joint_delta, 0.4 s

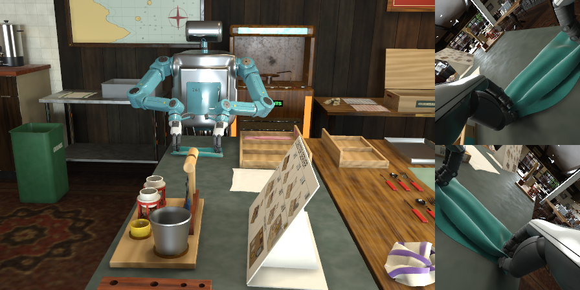R joints 65 26 -76 91 26 -70 66, 572 -90 15, 6 0 -100, 100 6 6, 1, tips 15 39 123, 21 54 124, 4 55 125. L joints 53 23 -59 92 19 -74 53, 574 107 16, 5 0 -100, -100 5 -5, 0, tips 16 -40 123, 21 -55 125, 4 -56 125. Torso joints 324. Base. Camera 2456 212 601, -96 -5 -28, -6 100 1

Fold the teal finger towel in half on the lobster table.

R506504506511509488496499t501509497i500493497m500497499 L506501504510506487498499t501490497i499507497m500504499 B500500500
